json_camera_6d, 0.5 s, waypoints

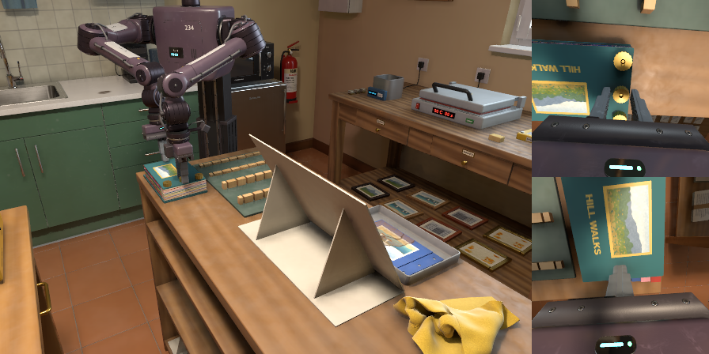R -349 -67 1378, 9 95 30, -86 22 -46, 0. L -259 -1 1240, 0 90 44, 48 38 -79, 33. Base. Camera 603, 0 -90 -43
{"right": {"position": [-0.349, -0.067, 1.378], "rotation": [0.504, 0.213, -0.837, -0.859, 0.222, -0.461], "gripper": 0.000}, "left": {"position": [-0.259, -0.001, 1.240], "rotation": [0.876, -0.213, 0.432, 0.482, 0.380, -0.790], "gripper": 0.033}, "base": [0.000, 0.000, 0.000]}

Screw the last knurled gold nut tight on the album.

{"right": {"position": [-0.350, -0.067, 1.378], "rotation": [0.504, 0.213, -0.837, -0.859, 0.222, -0.460], "gripper": 0.000}, "left": {"position": [-0.258, -0.001, 1.239], "rotation": [-0.112, -0.431, 0.896, 0.994, -0.049, 0.101], "gripper": 0.032}, "base": [0.000, 0.000, 0.000]}
